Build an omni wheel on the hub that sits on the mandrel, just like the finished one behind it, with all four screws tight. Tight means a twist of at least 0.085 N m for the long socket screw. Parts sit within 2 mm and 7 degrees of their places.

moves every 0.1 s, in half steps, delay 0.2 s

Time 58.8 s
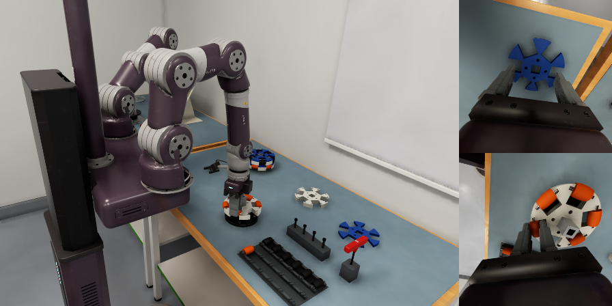C524 R512656474500600500542500591020e499532461 L442660570500600500443500582080e440534567

R498502497500500500510
R499500498500500500503
R499496498
R500474500
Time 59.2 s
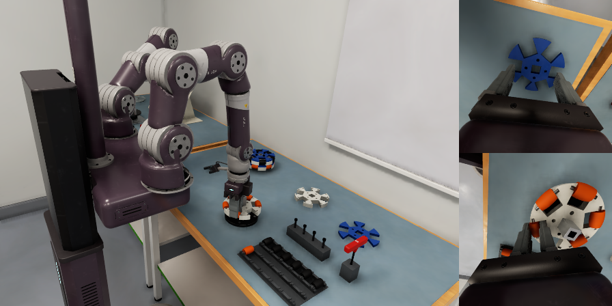C524 R512658474500600500542500591030e499534461 L442660570500600500443500582080e440534567

R500454496500496500507
R504458475500480500500
R512472452500460500500
R520486426500436500500
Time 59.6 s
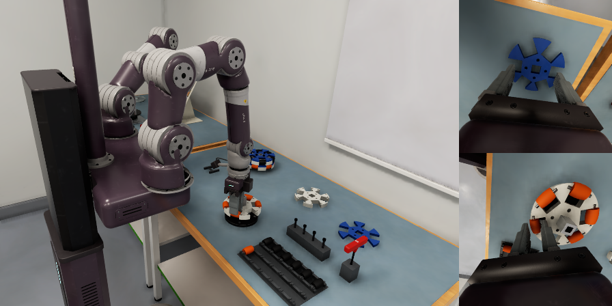C524 R512652474500600500539500592030e496528457 L442660570500600500443500582080e440534567

R526496405500418500500
R527504395498410501500
R524510397498410501500
R519526413499424498500e530522448 Le500498500
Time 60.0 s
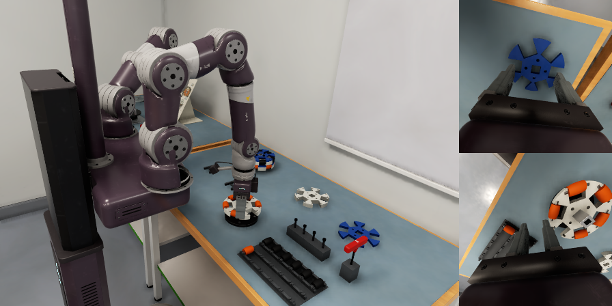C524 R517650457500600501491499600030e501525446 L442660570500600500443500582080e440534567

R515540434499442498500
R508540461497468499500
R502530483497488499500
R499516494e503516501 Le501500502
